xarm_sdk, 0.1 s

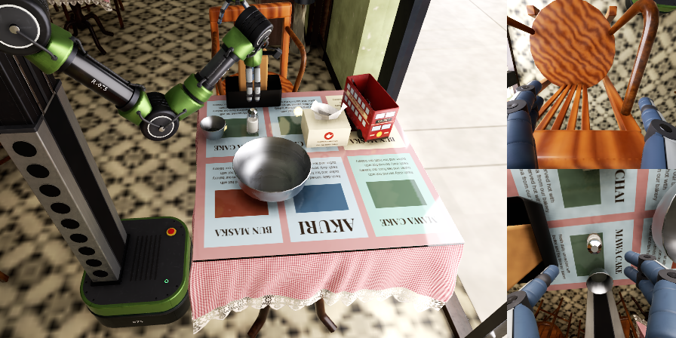R 554 19 173, 0 0 -100, -1 -100 0, 89, tips 0 -54 145, 12 52 146, -12 52 147. L 529 683 84, 0 0 -100, -100 0 0, 126, tips 0 75 145, 12 -74 147, -12 -74 147. Camera 485 -945 813, 5 69 -72, 100 -7 0
right.set_servo_cartesian([553.8, 18.6, 173.3, -179.7, 0.1, -0.3])
right.set_gripper_position(602)
right.move_thumb(0.0, -54.0, 145.0)
right.move_index(11.5, 52.4, 146.5)
right.move_middle(-11.5, 52.5, 146.6)
left.set_servo_cartesian([529.3, 683.3, 84.2, 179.9, -0.1, -90.0])
left.set_gripper_position(850)
left.move_thumb(0.0, 75.2, 145.4)
left.move_index(11.5, -74.1, 146.5)
left.move_middle(-11.5, -74.1, 146.5)

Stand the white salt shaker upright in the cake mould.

right.set_servo_cartesian([553.7, 14.7, 144.4, -179.9, 0.0, -0.3])
right.set_gripper_position(603)
right.move_thumb(0.0, -54.6, 144.9)
right.move_index(11.5, 53.0, 146.3)
right.move_middle(-11.5, 52.9, 146.5)
left.set_servo_cartesian([529.4, 683.4, 84.1, 179.8, -0.1, -90.0])
